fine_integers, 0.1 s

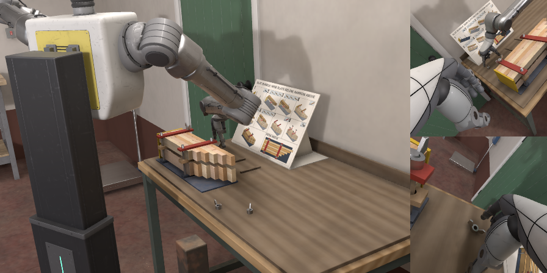R 701 -2 59, 0 0 -100, 70 72 0, 74, tips 9 -10 133, 16 112 134, 7 47 85, -11 43 72. L 522 340 314, -7 -7 -99, -66 75 0, 40, tips 14 -23 135, 24 -79 136, 6 -79 135, -11 -79 132. Base. Camera -938 -1058 716, 78 54 -31, 54 -84 -8
70054,-214,5940,-11800,-29114,6,7356,878,-986,13309,1641,11237,13419,669,4744,8478,-1108,4331,7204,52150,33953,31440,10676,-28548,564,3991,1392,-2254,13460,2444,-7870,13567,640,-7859,13536,-1146,-7921,13163,0,0,0

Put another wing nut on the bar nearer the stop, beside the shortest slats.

70054,-212,5946,-11781,-29101,33,7329,863,-981,13332,1618,11211,13451,663,4671,7990,-1036,4357,7183,52157,33964,31432,10679,-28556,557,4031,1357,-2245,13432,2443,-7861,13611,628,-7806,13542,-1145,-7923,13160,-4,-3,-1
